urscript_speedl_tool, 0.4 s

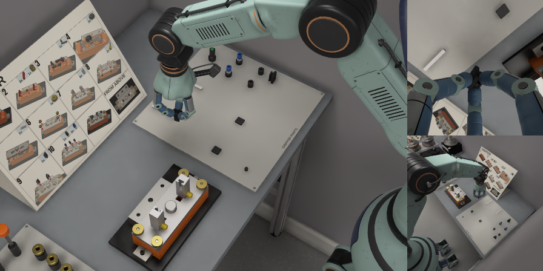R -60 1027 809, 0 100 1, -27 1 -96, 11, tips 0 -13 146, 13 7 146, -11 6 147. Base. Camera 1153, 0 81 58, 100 0 0

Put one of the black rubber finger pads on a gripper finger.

speedl(in_tool([0.038, 0.228, -0.086, 0.00, 0.00, 0.32]), a=5)
rq_move(255)
set_thumb([0.000, 0.000, 0.000])
set_index([0.000, 0.000, 0.000])
set_middle([0.000, 0.000, 0.000])
set_base([0.000, 0.000, 0.000])
